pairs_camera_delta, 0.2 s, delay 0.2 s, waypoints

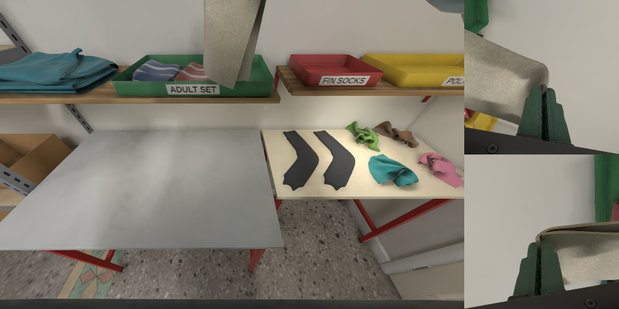R 62 -342 210, -17 -57 80, 1 81 58, 2. L -33 -347 210, 44 -53 73, 0 -81 -58, 3. Base. Head 0 46. Camera 1299, 0 -70 -72

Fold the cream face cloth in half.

R: position x=+1 y=-1 z=+2 rotation rx=-0.3 ry=+0.0 rz=-0.1 grip=-2 | L: position x=+1 y=-1 z=+2 rotation rx=-0.2 ry=+0.0 rz=+0.0 grip=-3 | base forward=+80 left=-27 turn_left=-0.1 | head pan=+0.0 tilt=+0.8
